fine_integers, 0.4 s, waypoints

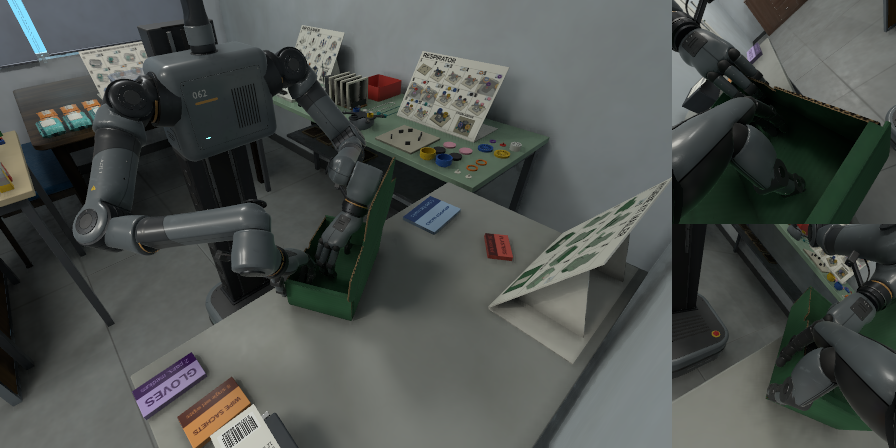R 506 -105 843, 0 0 -100, -39 92 0, 31, tips 20 24 124, 25 67 125, 6 75 124, -15 76 121. L 492 44 820, 1 2 -100, -12 99 2, 69, tips 17 -4 123, 27 -87 125, 6 -93 124, -16 -89 121. Base. Camera 1012 -361 1458, -62 48 -62, 64 77 -4
50561,-10502,84295,-6225,30755,40,3054,2007,2399,12374,2533,6709,12513,560,7496,12436,-1521,7640,12128,49155,4372,81961,-1832,31224,348,6909,1682,-417,12341,2723,-8694,12452,560,-9257,12433,-1635,-8884,12070,0,0,0

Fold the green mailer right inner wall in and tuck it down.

51369,-10908,83457,-6146,30800,-19,2751,1687,2197,12372,2406,5730,12425,560,7417,12431,-1538,7654,12110,48978,4551,80838,-1674,31435,829,7020,1693,-423,12343,2722,-8734,12553,560,-9315,12643,-1599,-8875,12066,2,0,6
